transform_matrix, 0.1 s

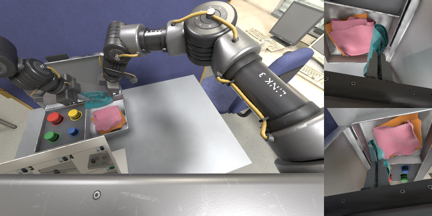R 499 250 163, 6 46 -89, -94 -28 -21, 4. L 472 347 159, 32 -18 -93, 92 28 26, 4. Base. Head 0 56. Camera 121 0 599, 56 0 -83, 0 -100 0
right matrix: 0.349 -0.935 0.063 0.499 -0.843 -0.284 0.458 0.250 -0.410 -0.213 -0.887 0.163; gripper: 0.004
left matrix: -0.213 0.924 0.319 0.472 0.942 0.281 -0.184 0.347 -0.259 0.261 -0.930 0.159; gripper: 0.004
base: 0.000 0.000 0.000
head: -0.002 0.981

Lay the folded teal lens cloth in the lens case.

right matrix: 0.350 -0.935 0.063 0.498 -0.842 -0.285 0.458 0.250 -0.410 -0.213 -0.887 0.162; gripper: 0.000
left matrix: -0.208 0.923 0.322 0.473 0.943 0.277 -0.185 0.347 -0.260 0.265 -0.928 0.157; gripper: 0.000
